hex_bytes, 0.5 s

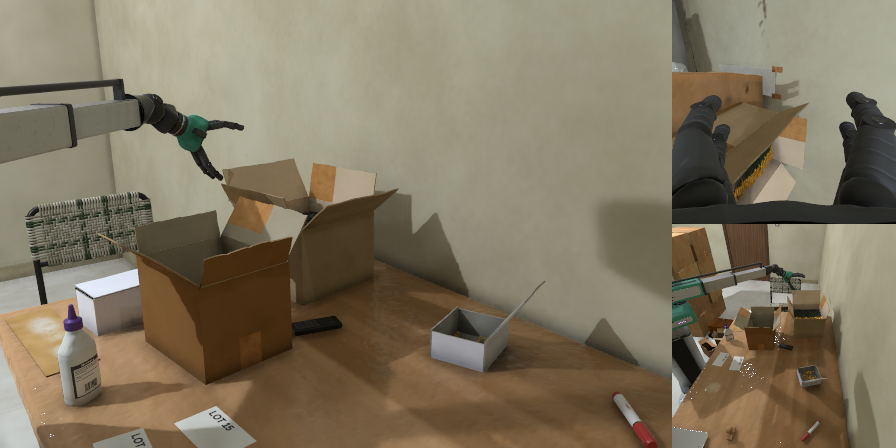R -305 241 1607, 61 52 60, 37 -86 36, 126, tips 18 -74 147, 18 74 147, -18 74 147, -18 -74 147. Camera 565, 0 27 96, 100 1 0

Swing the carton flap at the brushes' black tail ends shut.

46E8F09727E28167EF000800800800800800800800800800800800800
